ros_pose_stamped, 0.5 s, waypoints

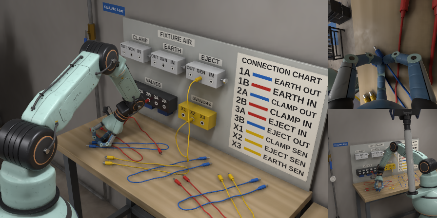R 405 286 9, -49 40 -78, 61 -48 -63, 4, tips 0 -9 130, 11 5 132, -9 2 132. Base. Camera -397 -860 880, 64 61 -46, 69 -72 0
pose: {position: {x: 0.4051, y: 0.2862, z: 0.0086}, orientation: {x: -0.847, y: -0.412, z: 0.143, w: 0.303}}
gripper: {position: 0.0042}
thumb: {thumb_x: 0.0000, thumb_y: -0.0093, thumb_z: 0.1302}
index: {index_x: 0.0108, index_y: 0.0048, index_z: 0.1318}
middle: {middle_x: -0.0091, middle_y: 0.0016, middle_z: 0.1324}
base: {forward: 0.0000, left: 0.0000, turn_left: 0.000}

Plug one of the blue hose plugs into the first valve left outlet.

pose: {position: {x: 0.4027, y: 0.2867, z: 0.0363}, orientation: {x: -0.846, y: -0.412, z: 0.147, w: 0.304}}
gripper: {position: 0.0000}
thumb: {thumb_x: 0.0000, thumb_y: -0.0045, thumb_z: 0.1282}
index: {index_x: 0.0012, index_y: 0.0008, index_z: 0.1258}
middle: {middle_x: 0.0013, middle_y: -0.0007, middle_z: 0.1261}
base: {forward: 0.0002, left: 0.0000, turn_left: 0.000}
